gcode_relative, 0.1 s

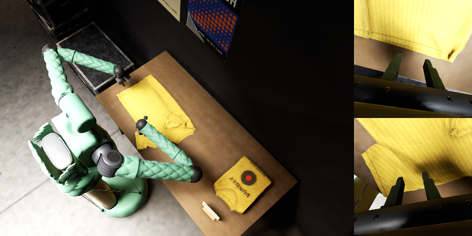R 435 -40 102, 15 1 -99, 87 -48 13, 38. L 563 450 106, 16 1 -99, -99 5 -16, 45. Base. Camera 95 -910 2184, 26 36 -90, 78 -62 -3

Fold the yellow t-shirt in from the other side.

T1 G91 G1 X-18.9 Y0.5 Z-3.0 A0.0 B1.4 C0.4 S37.6
T2 G91 G1 X-18.3 Y1.3 Z-3.9 A0.0 B1.3 C0.0 S45.9
